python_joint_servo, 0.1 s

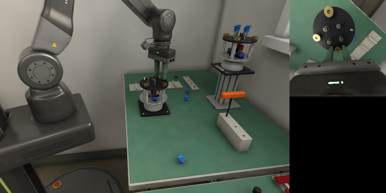R joints -3 33 98 0 50 167, 497 -40 963, 0 0 -100, -29 96 0, 28. Torso joints 490. Base. Camera 119 -612 1259, 40 76 -51, 88 -47 -1
arm.servo_j([-0.059, 0.574, 1.704, -0.003, 0.865, 2.906])
arm.gripper.move(0.028)
torso.move(0.490)
base.move(0.000, 0.000, 0.000)

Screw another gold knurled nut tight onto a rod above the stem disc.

arm.servo_j([-0.060, 0.573, 1.704, -0.002, 0.865, 2.913])
arm.gripper.move(0.036)
